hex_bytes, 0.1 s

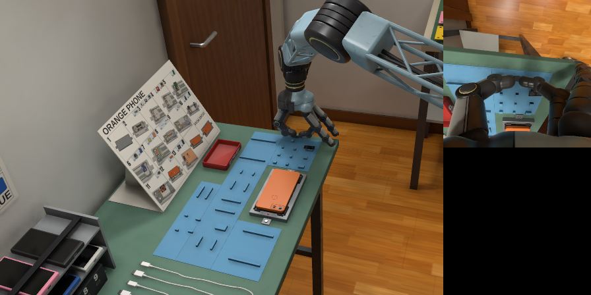R 128 1020 1424, 0 100 -7, 94 -3 -33, 6, tips 0 -16 158, 30 115 164, 0 13 160, -30 114 166. Camera 1034, -7 59 81, 99 12 0

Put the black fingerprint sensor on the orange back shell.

8098AD7F98027FF82FFA9800800800800800800800800800800800800
